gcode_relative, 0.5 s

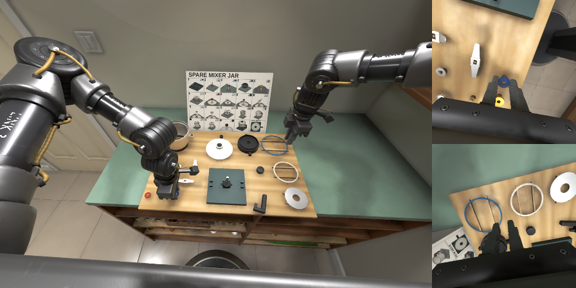R 570 -266 144, 0 0 -100, -100 -1 0, 16. L 363 168 53, 0 0 -100, -100 -1 0, 23. Base. Camera 128 5 615, 65 3 -76, 5 -100 0

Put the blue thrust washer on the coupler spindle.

T2 G91 G1 X26.1 Y-90.6 Z52.8 A0.0 B0.0 C0.0 S0.3
